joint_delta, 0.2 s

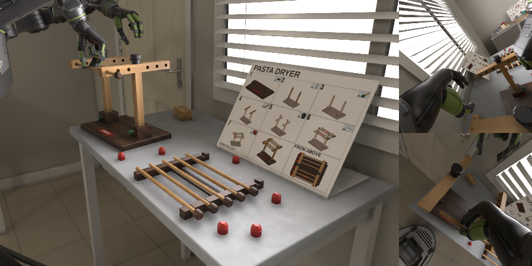R joints 117 4 -92 109 93 -82 86, 326 93 259, -23 -13 -96, 91 31 -26, 6, tips 14 37 126, 21 58 125, 3 58 125, -10 40 66, -22 39 60. L joints 102 70 -86 102 124 -48 -30, 501 223 336, 24 -35 -91, -52 75 -42, 46, tips 15 -16 124, 23 -77 125, 6 -77 125, -10 -40 66, -21 -39 59. Torso joints 471. Base. Camera 257 -1054 401, 35 88 -33, 93 -37 0

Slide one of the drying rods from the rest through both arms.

R505477499485504498507494t500507498i500498500m500496498r500500500l501500500 L501499500500499500501501t500499500i500500500m500501500r500500500l501500499 B500500500
